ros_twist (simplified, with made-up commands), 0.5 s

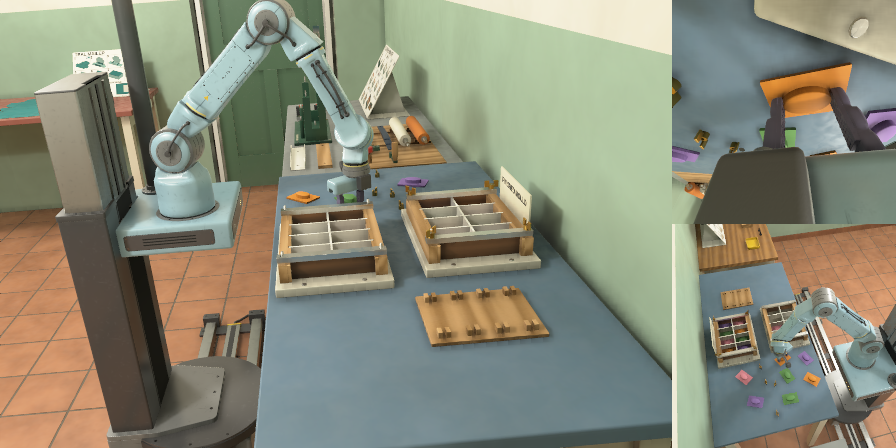R 512 -93 22, 0 0 -100, -88 -47 0, 45. Base. Camera 404 -1569 603, 3 92 -39, 100 -6 -7

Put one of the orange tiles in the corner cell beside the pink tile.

twist: {linear: {x: -0.001, y: 0.000, z: 0.044}, angular: {x: 0.00, y: 0.00, z: 0.00}}
gripper: {position: 0.036}
cmd_vel: {linear: {x: 0.000, y: 0.000}, angular: {z: 0.000}}
